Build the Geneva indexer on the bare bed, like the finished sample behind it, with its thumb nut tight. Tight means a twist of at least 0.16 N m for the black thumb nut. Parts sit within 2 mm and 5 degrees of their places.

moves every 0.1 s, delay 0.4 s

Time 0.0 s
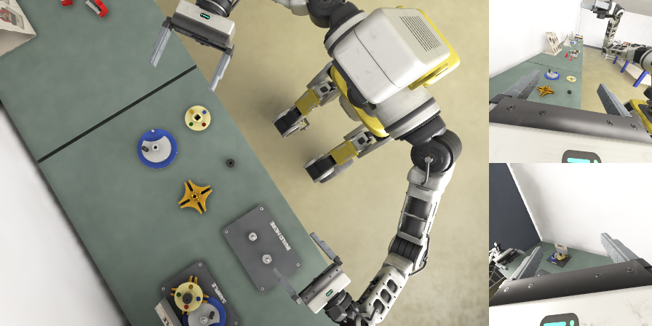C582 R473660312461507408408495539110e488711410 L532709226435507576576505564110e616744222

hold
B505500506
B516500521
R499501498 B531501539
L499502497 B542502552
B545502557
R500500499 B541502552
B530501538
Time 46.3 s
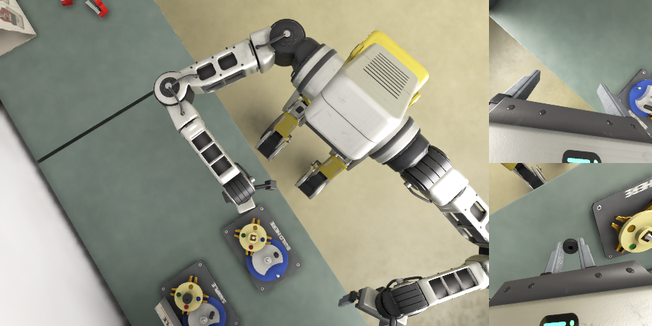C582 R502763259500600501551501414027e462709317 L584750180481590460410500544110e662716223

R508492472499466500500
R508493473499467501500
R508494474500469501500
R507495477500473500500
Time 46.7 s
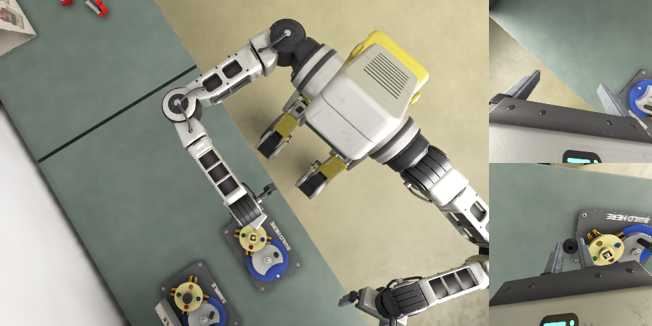C582 R506759247500600501586500449027e469707307 L584750180481590460410500544110e662716223

R505497482500477500500
R504499486499482500500
R503502490499488500500
R502505493500493500500
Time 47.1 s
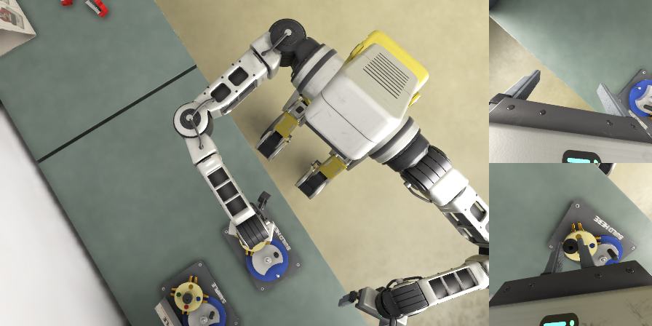C582 R509756235500600501600500493027e476705298 L584750180481590460410500544110e662716223

R501508497500496500500
R500509499
R500507500
hold
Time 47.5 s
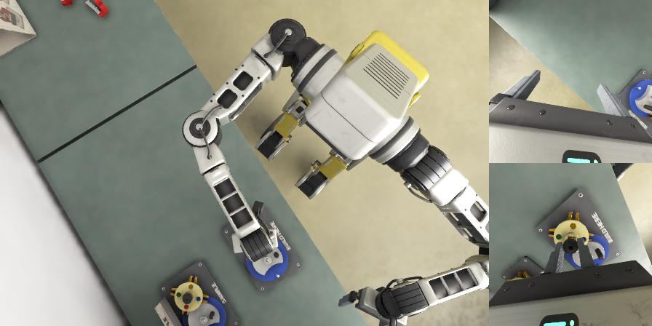C582 R511757230500600500599500517027e480705295 L584750180481590460410500544110e662716223

hold
R500500500
hold
hold
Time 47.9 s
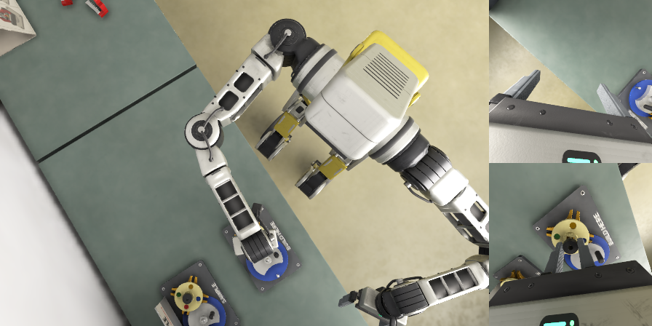C582 R511760230500600500598500519027e480706294 L584750180481590460410500544110e662716223

R500501500
R499502500
R499503500
R500504500
R500503500
R500502500
hold
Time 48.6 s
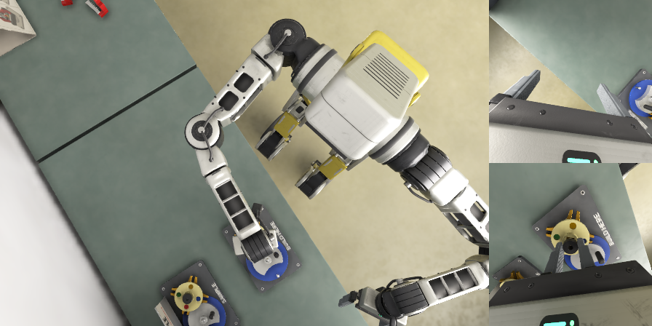C582 R511760229500600500598500519027e480707295 L584750180480590460410500544110e662716223

hold
R500502500500511500500
R500502500500524500500
R500502500500537500500
R500502500500547500500
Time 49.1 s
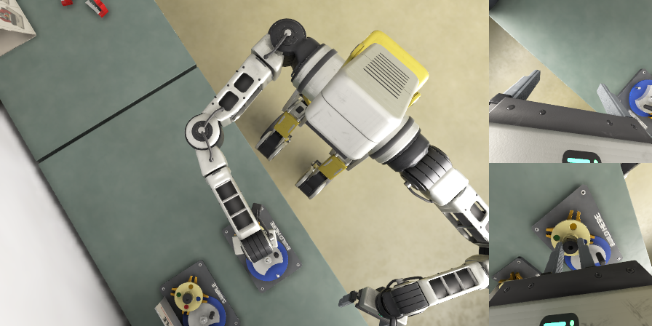C582 R511761230500600500598500519027e480707294 L584749180480590460410500544110e662716223

R500501500500553500500
R500501500500554500500
R500501500500554500500
R501501500500554500500
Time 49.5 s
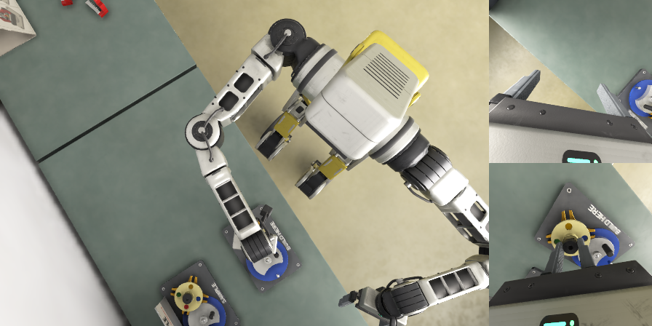C582 R511761230500600500595500470027e480707294 L584750180480590460410500544110e662716223

R500501499500554500500
R500501499500553500500
R500501499500553500500
R500501499500553500500
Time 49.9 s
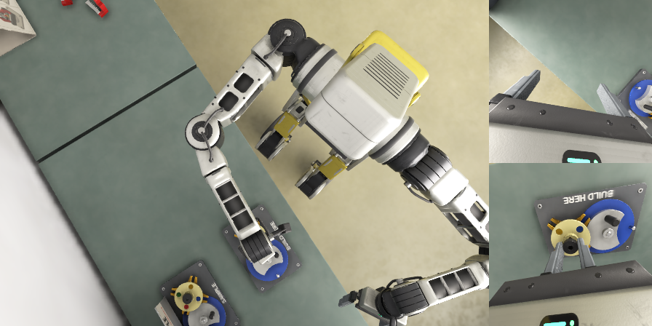C582 R511761229500600500545500411027e480708294 L584750180480590460410500544110e662716223

R500501499500553500500
R500501499500553500500
R500501499500554500500
R500501499500554500500
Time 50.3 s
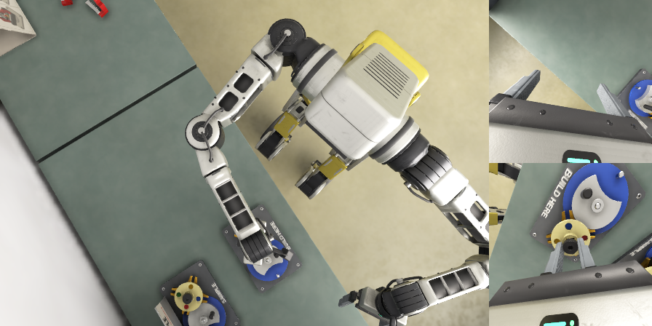C582 R511761229500600500469500405027e480708294 L584749180480590460410500544110e662716223

R500501499500553500500
R500501499500553500500
R500501499500553500500
R500501499500553500500
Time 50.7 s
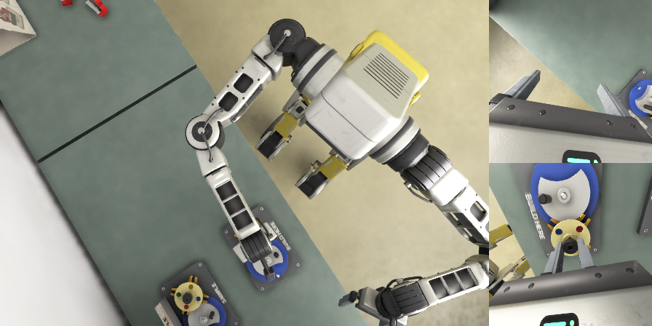C582 R511761229500600500411500454027e480709294 L584749180480590460410500544110e662716223

R499501499500554500500
R499501500500554500500
R499501500500553500500e500506501
R499501500500553500500
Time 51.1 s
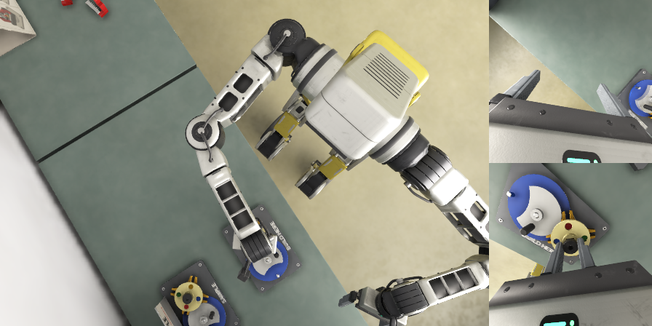C582 R511761229500600500405500530027e480710295 L584749180480590460410500544110e662716223

R500501500500553500500
R500501500500553500500
R500501500500554500500
R500501500500554500500
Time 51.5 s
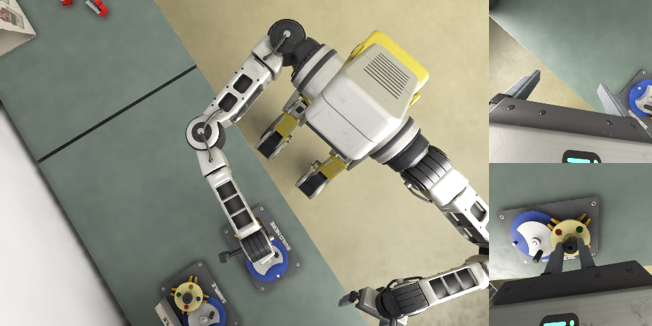C582 R511761229500600500454500589027e480711295 L584750180480590460410500544110e662716223

R500501500500553500500
R500501500500549500500
R500500500500532500500
hold
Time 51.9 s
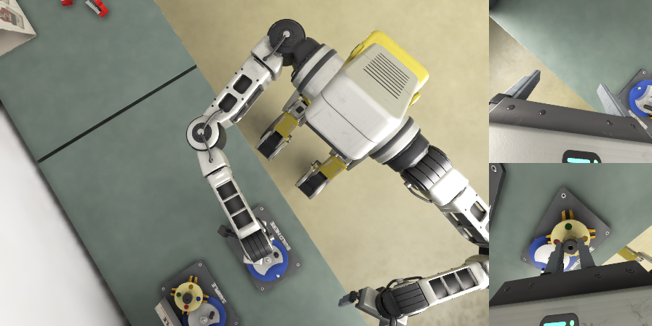C582 R511761229500600500531500595027e481713295 L584750180480590460410500544110e662716223

hold
hold
R500500500500479500515
R500500500500457500500
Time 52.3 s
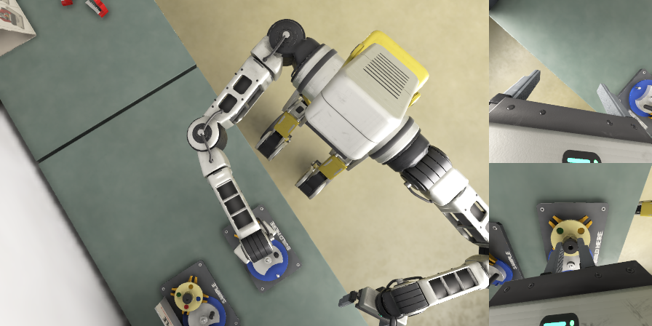C582 R511761229500600500571500571027e481714295 L584750180480590460410500544110e662716223

R500500500500448500500
R500500500500448500500
R500500500500448500500
R500500500500448500500
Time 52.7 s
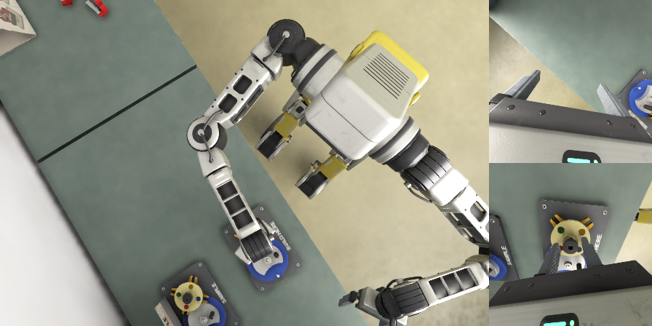C582 R511761230500600500546500589042e481713295 L584750180480590460410500544110e662716223

R500500500500448500500
R500500500500448500500
R500500499500448500500
R500500499500448500500
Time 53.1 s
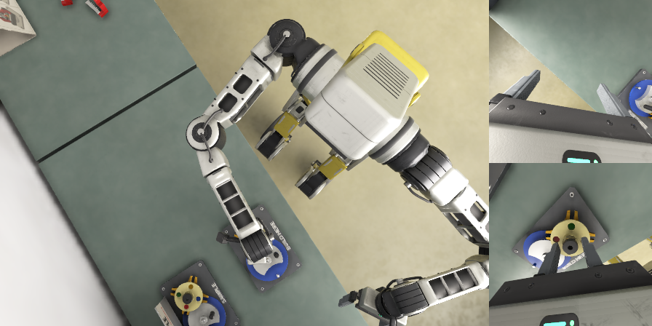C582 R511761230500600500472500596042e480711295 L584750180480590460410500544110e662716223

R500500500500448500500
R500500501500448500500
R500500500500448500500
R500500500500448500500
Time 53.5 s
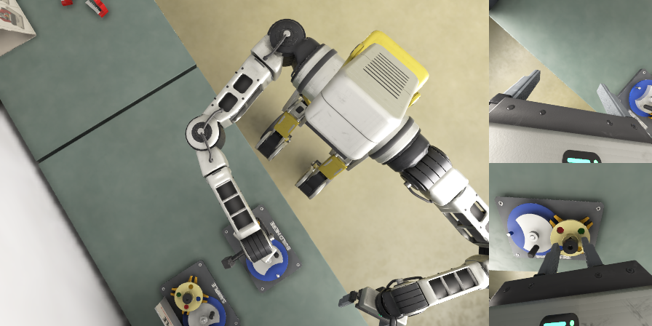C582 R511761229500600500413500550042e480710294 L584750180480590460410500544110e662716223

R500500500500448500500
R500500500500448500500
R500500500500448500500
R500500500500448500500
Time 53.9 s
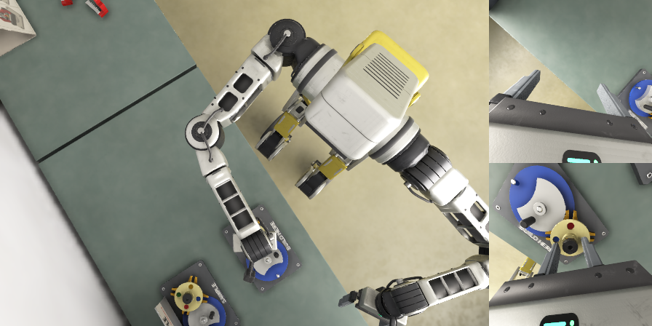C582 R511761229500600500403500476042e480709295 L584750180480590460410500544110e662716223

R500500500500448500500
R500500500500448500500
R500500500500448500500
R500500500500448500500
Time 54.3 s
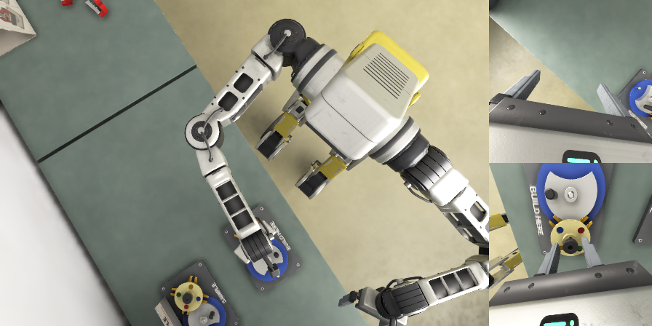C582 R511761229500600500447500415042e480708295 L584750180480590460410500544110e662716223

R500500500501448500500
R500500500501448501500
R500500499500447500500
R500500499500449500500
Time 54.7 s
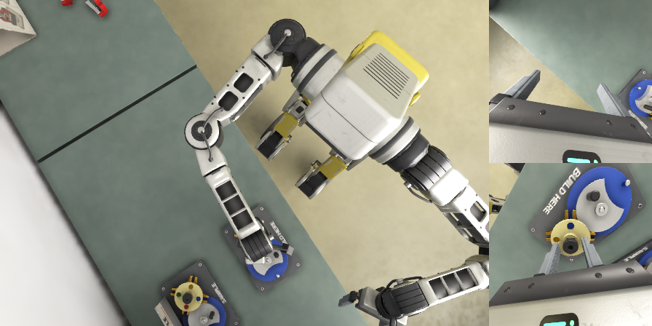C582 R511761229500600500521500402042e480707295 L584750180480590460410500544110e662716223

R500500500500459500500
R500500500500472500460
R500499500500494500460
R500500500500517500464
